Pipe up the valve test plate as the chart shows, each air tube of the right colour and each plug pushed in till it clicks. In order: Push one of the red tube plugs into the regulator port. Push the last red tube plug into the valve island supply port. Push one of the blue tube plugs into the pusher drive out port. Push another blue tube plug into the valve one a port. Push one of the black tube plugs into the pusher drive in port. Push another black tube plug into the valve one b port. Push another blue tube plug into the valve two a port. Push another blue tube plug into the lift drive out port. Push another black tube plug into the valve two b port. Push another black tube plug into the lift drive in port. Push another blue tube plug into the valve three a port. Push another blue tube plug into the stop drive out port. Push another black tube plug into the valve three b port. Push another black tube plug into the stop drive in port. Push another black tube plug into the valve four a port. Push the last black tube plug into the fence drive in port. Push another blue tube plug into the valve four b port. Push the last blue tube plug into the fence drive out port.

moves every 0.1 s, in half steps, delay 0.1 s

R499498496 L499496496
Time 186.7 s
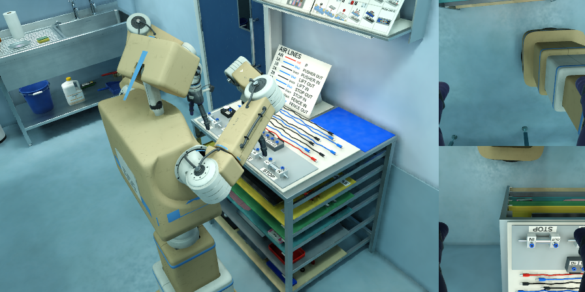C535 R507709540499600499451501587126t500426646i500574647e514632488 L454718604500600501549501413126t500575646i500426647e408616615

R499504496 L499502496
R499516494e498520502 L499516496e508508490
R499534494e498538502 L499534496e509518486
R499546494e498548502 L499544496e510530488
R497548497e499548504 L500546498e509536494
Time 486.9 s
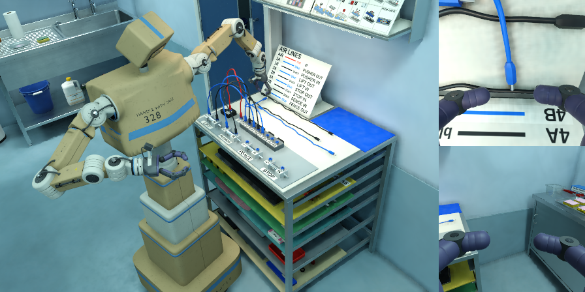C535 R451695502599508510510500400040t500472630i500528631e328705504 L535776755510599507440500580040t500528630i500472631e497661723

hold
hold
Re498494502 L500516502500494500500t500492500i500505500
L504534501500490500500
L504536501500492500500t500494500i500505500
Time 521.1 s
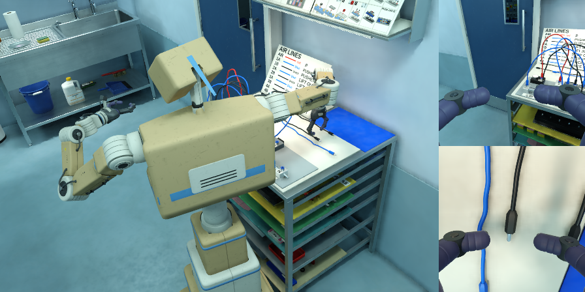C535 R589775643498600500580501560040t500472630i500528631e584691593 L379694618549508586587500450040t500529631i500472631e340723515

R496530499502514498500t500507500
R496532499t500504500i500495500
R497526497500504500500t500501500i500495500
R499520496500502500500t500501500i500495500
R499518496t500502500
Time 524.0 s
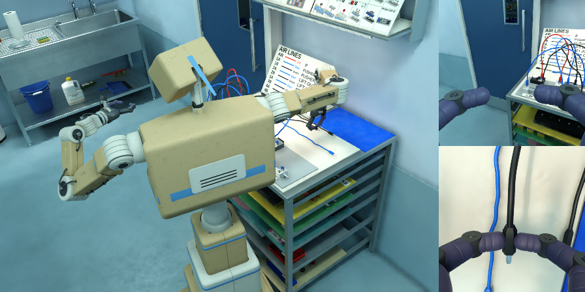C535 R585766644489598515580499560007t500486630i500509631e593684583 L379694618550508586587500450040t500529631i500472631e340723515

R461400501529470530500t500507496i500489494e519440447
R462412502528464533500
R464426504526460533500t500508496i500488493
R468436503522460532500t500508495i500487492
R469446501517462529500
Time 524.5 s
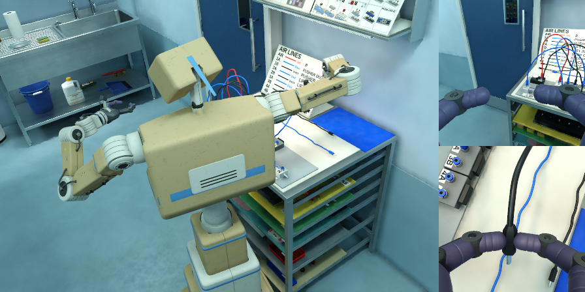C535 R574741646457585531560501580006t500487630i500509631e598669570 L379694618550508586587500450040t500529631i500472631e340723515

R471454500514464528500t500509495i500485491
R475462497512470526500e486516540
R476474495509478521500t500510494i500484490
R480480492506484517500
R480480492506484517500t500511493i500483488
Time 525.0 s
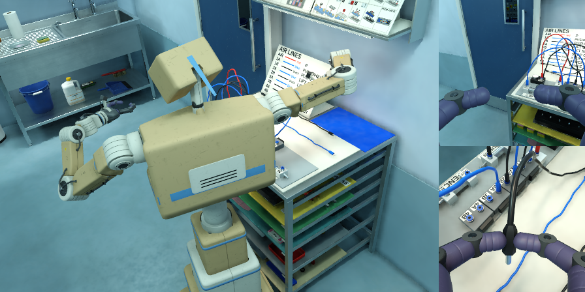C535 R567730647431568525534501594006t500487630i500509631e596671577 L379694618549508586587500450040t500529631i500472631e340723515

R478482495506484517500
R468476495506482525500t500512492i500481487
R453466492508480537500
R446466489510486547500
R440472487509498551500
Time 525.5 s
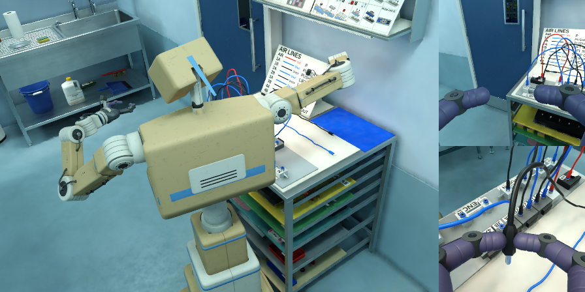C535 R559724646415550515518501598006t500487630i500509631e594669580 L379694618549508587587500450040t500529631i500472631e340723515

R436480488510508553500
R433486484512512553500e490652484
R440500481512512553500e480654466
R455518481511514551500e475634454
R469550491511510541500e475582473
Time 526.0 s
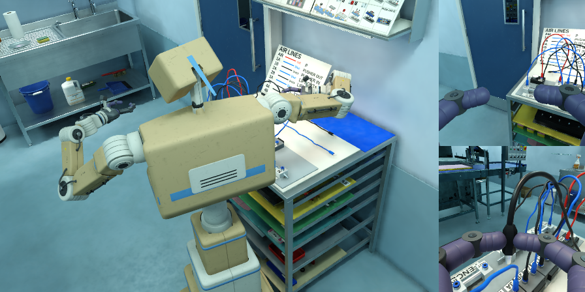C535 R543719644403504523524500597006t500487630i500509631e593700576 L379694618550508586587500450040t500529631i500472631e340723515

R485586495508506527500e479538505
R495610497503504512500e479520525
R499616496500504498500t500514491i500480486
R501620496498504490500
R497620497495504489500
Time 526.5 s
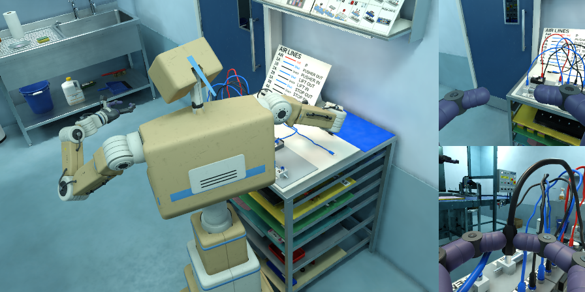C535 R539741643406482529529500596006t500487630i500509631e586713576 L379694618549508587587500450040t500529631i500472631e340723515

R475590506494502483500
R449552518493502477500
R449526518493502477500
R459508511493500479500
R479500505495500487500
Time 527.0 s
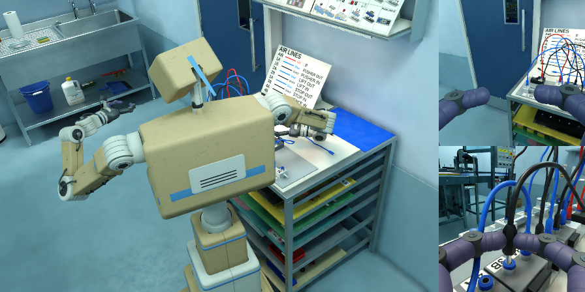C535 R531763646405498530530500595005t500487630i500509631e580718581 L379694618549508587587500450040t500529631i500472631e340723515

hold
R500496498
hold
hold
hold
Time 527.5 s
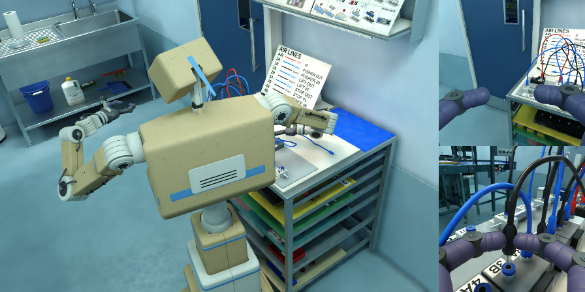C535 R528763647405504530530501595006t500487630i500509631e581718580 L379694618549508587587500450040t500529631i500472631e340723515

hold
R498502498
R496510499
R492512500
R490510500
R494508499
R500506498
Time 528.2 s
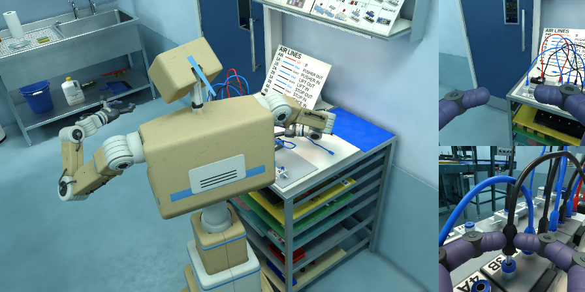C535 R527766647405504530530501595006t500487631i500509631e579719582 L379694618549508587587500450040t500529631i500472631e340723515

R503506495
R505506493
R505506493
hold
R503504495
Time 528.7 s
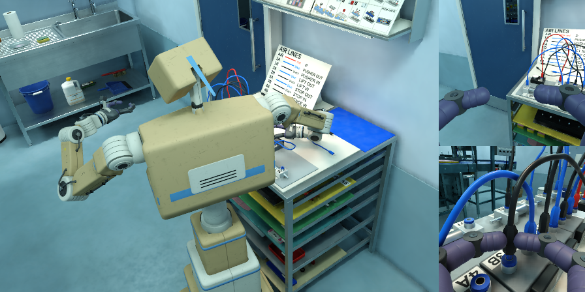C535 R527768647405504530530500595006t500487631i500509632e578720583 L378694618549508587587500450040t500529631i500472631e340723515

hold
hold
R503500495t500515490i500478484
Ri500477483
R505506495
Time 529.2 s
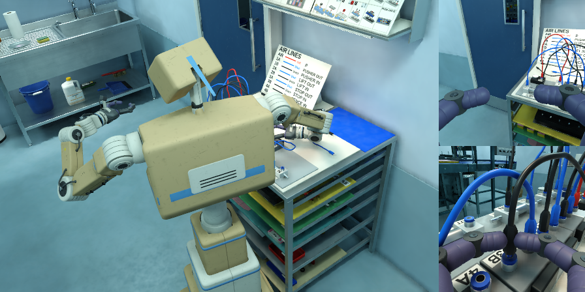C535 R527768647405503530530500595006t500487631i500509632e578720583 L379694618549508587587500450040t500529631i500472631e340723515

R505512495500500498500
R505520495i500476483
R505524497
hold
hold
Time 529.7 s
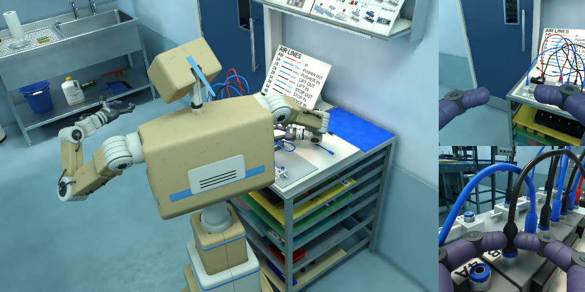C535 R528770647405503530530500595005t500487631i500509632e575721585 L378694617549508587587500450040t500529631i500472631e340723515

R503510495
R503506495
hold
hold
hold
R501502496t500513492i500480487
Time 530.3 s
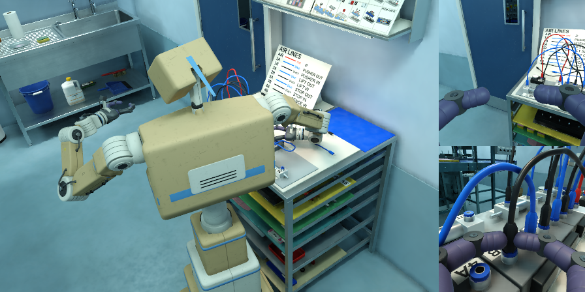C535 R528770647405504530530500595005t500487631i500509632e576721585 L378694618550508586587500450040t500529631i500472631e340723515

R501498494t500510494i500484490
R501494494t500509495i500486492
R501492496t500507496i500488493
Rt500506496i500490493
R499492496i500490494
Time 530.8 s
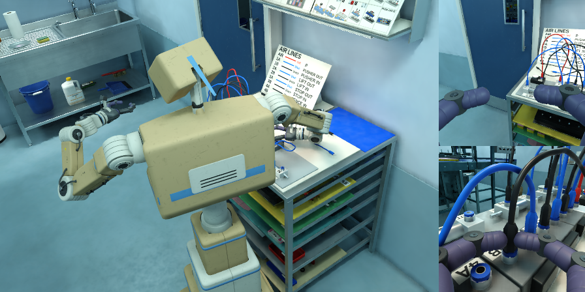C535 R528770647405505530530501595006t500487631i500510633e577720583 L379694618549508587587500450040t500529631i500472631e340723515

Rt500505497i500491495
Ri500492495
Rt500506496i500490494
Rt500510494i500484490
Rt500514490i500478484
R499498496t500515490i500477483
R500500498
R500504498
R499508496
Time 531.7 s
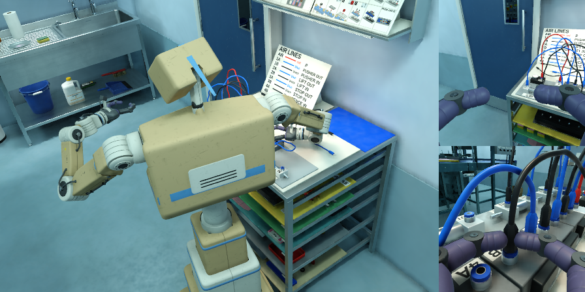C535 R528770647405504530530500595006t500488631i500510633e577720584 L379694618549508587587500450040t500529631i500472631e340723515

hold
hold
R501504496
R501502496
hold
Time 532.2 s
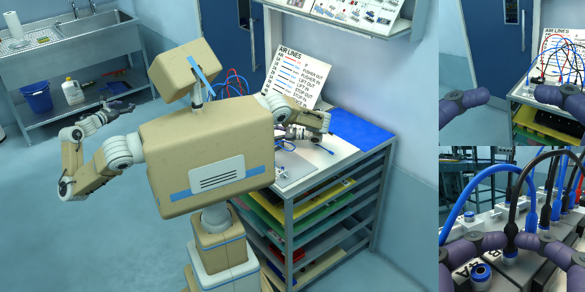C535 R528770647405504530530500595005t500488631i500510633e576721584 L379694618550508586587500450040t500529631i500472631e340723515

hold
hold
R500496498500500500500
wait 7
Rt500514490
Rt500508493i500486489
Rt500498498i500500495
Rt500492499i500510498
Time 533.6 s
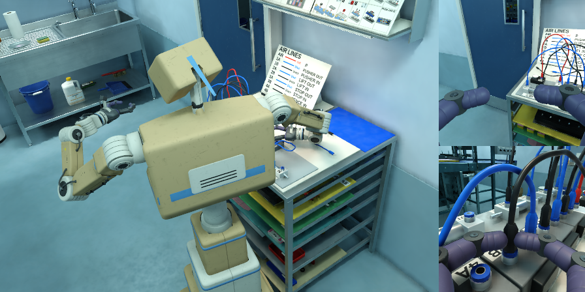C535 R528770647405504530530500595005t500488631i500509633e576720584 L379694618549508587587500450040t500529631i500472631e340723515

Rt500492500i500511499
Rt500492500i500511500
Rt500497500i500505500
Ri500501500
R499496496t500501500
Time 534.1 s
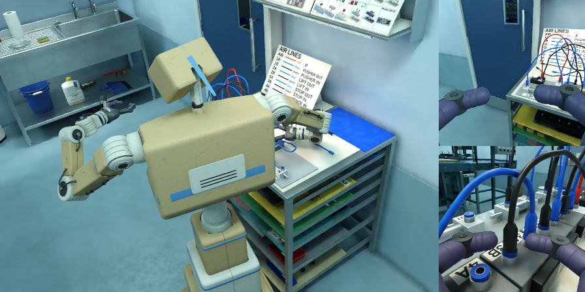C535 R528770647405504530530500595026t500478630i500521630e576720584 L379694618549508587587500450040t500529631i500472631e340723515

R505494495
R515490493t500501500
R526472488
R533448484t500492500i500508500
R535412482500500500500t500490500
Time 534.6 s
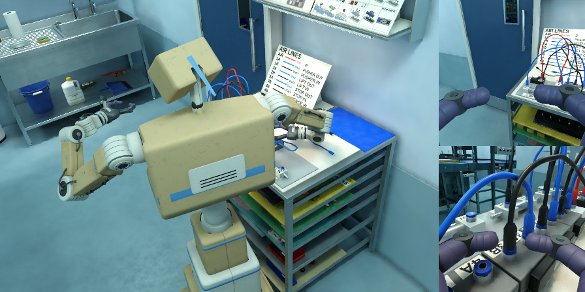C535 R530769646405504530530500595024t500479630i500520630e579719583 L379694618550508586587500450040t500529631i500472631e340723515

R527384484t500490500
R514372489t500493500
R503370493t500496500
R497368497t500499500
R498366498t500503500e514488478
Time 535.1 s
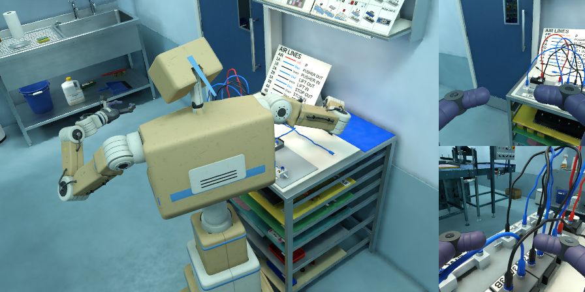C535 R537739643405505531531500595044t500468630i500528630e590712570 L379694618550508586587500450040t500529631i500472631e340723515

R496370499t500504500
R494374499500500502500
R484374500e502488510
R465386500500500500500e498492517
R423430503e482518522
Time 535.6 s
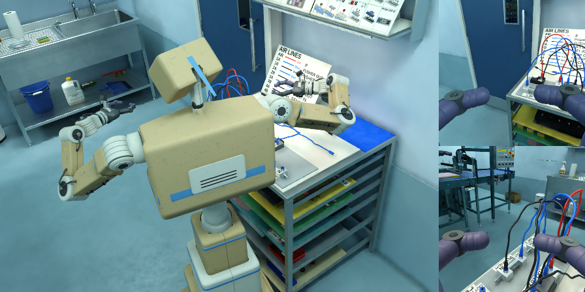C535 R536706644405505531531501595041t500471630i500528630e592709567 L379694618550508586587500450040t500529631i500472631e340723515

R387472507500502500500
R371488508
R371492508500502502500
R373492508500502500500
R375492508
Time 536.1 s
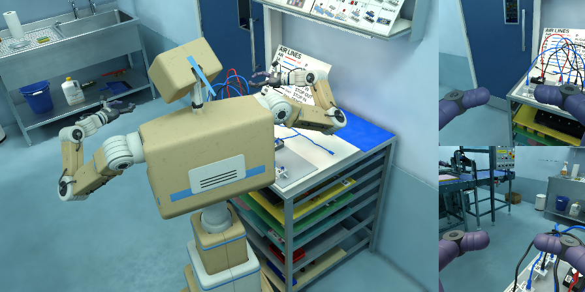C535 R508696647405507532532501595040t500471630i500528630e585715576 L379694618549508587587500450040t500529631i500472631e340723515

R373492508500504500500
R379494507
R398494504
R425496503500502500500
R459498499
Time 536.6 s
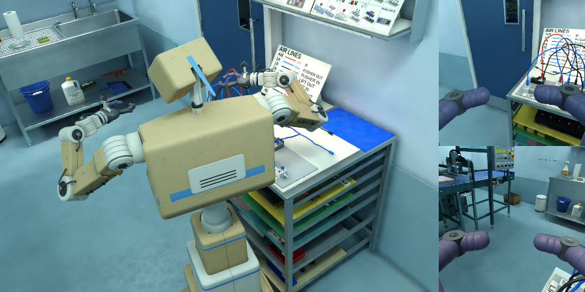C535 R476695650406508533533501594040t500471630i500528630e571719591 L378694618549508587587500450040t500529631i500472631e340723515

hold
R499498496
hold
B500500499
B502503494
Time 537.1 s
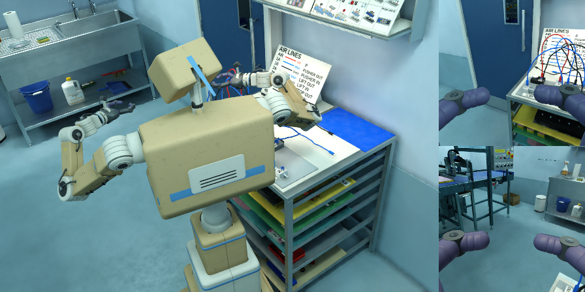C535 R471695650406508534534501594040t500471630i500528630e567720594 L379694618549508587587500450040t500529631i500472631e340723515

B506507484
B510512472
B513516462
B517519453
B520523444
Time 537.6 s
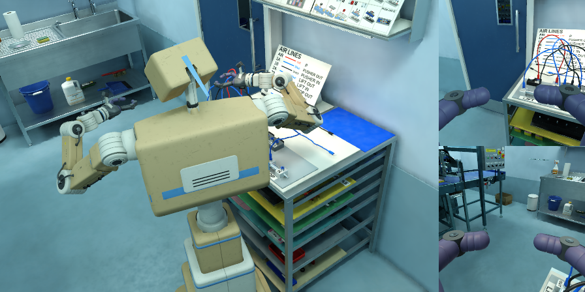C535 R474695651409508540540501592040t500471630i500528630e567720588 L380694624555508583584500445040t500529631i500472631e335723527

B522526437
B526529429
B527530426
B529532422
B529532422
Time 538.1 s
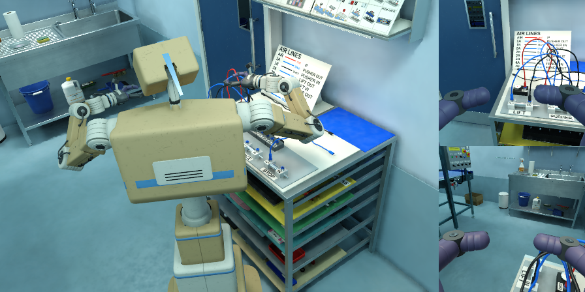C535 R489695653422508562562501578040t500471630i500528630e563720569 L392694652574508566566500425040t500529631i500472631e323723566

B529532421
B528531423
B527529427
B525528431
B522526438
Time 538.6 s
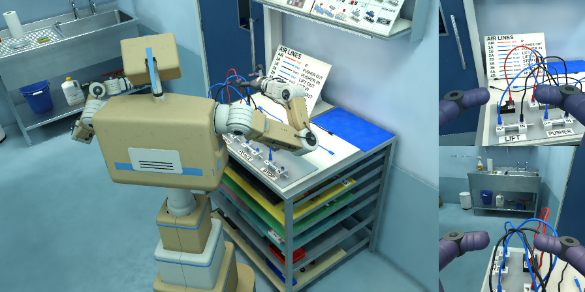C535 R506695651443508582582501557040t500471630i500528630e553720549 L412694677590508542542500409040t500529631i500472631e322723615

B520522446
B517519454
B513515463
B509511473
B505507485
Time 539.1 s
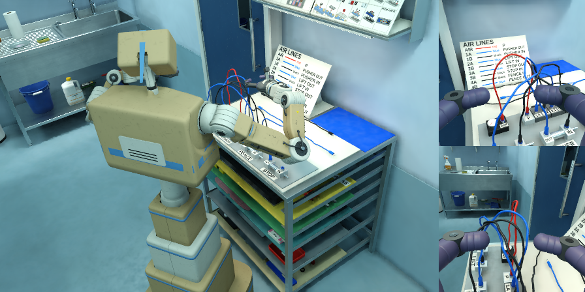C535 R517695647460508591592501540040t500471630i500528630e543720537 L430695691597508524524500403040t500529631i500472631e329723647

B502503493
B501504491
B501509482
B501515472
R494496501500500498500 B502521462
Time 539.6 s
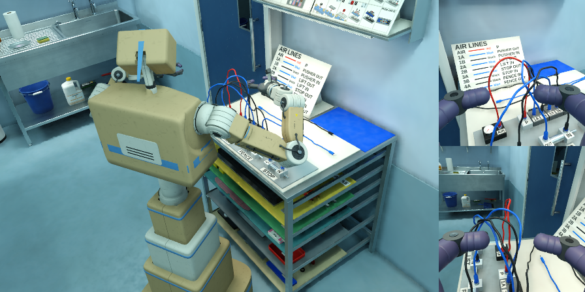C535 R520695643465508593594501535040t500471630i500528630e539720534 L435694692598508518518500402040t500529631i500472631e332723655

B503526451
B504530442
B505534434
B505537428
R498498500 B506539424
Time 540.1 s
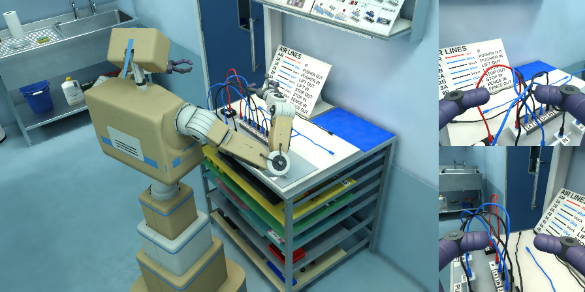C535 R521695632484508598599500516040t500471630i500528630e520720520 L448694696600508499499500400040t500529631i500472631e340723679

R498498498 B507541421
B506541421
B506542420
B506541422
B506539425
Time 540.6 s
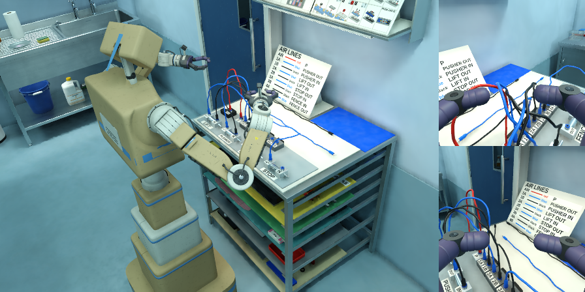C535 R520695614513508599599500487040t500471630i500528630e487720507 L469694696595508471471500404040t500529631i500472631e360723711

B506536430
B505533437
B504529445
B503524454
B502518464
